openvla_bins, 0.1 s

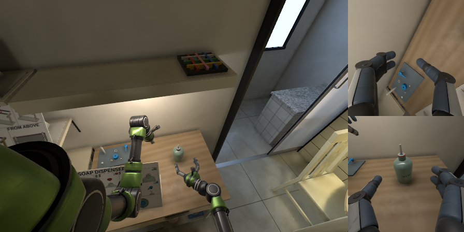R 73 295 879, -23 -44 87, 97 -19 16, 105, tips 0 -62 146, 12 61 147, -12 61 147. L -166 123 934, -11 13 99, 50 87 -6, 44, tips 0 31 146, 12 -30 147, -12 -30 147. Base. Camera 970, 0 -71 -71

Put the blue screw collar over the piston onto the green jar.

128 128 128 128 128 128 214 128 128 128 128 128 128 128 128 128 129 128 128 128 128 128 88 128 128 128 128 128 128 128 128 128 122 135 133
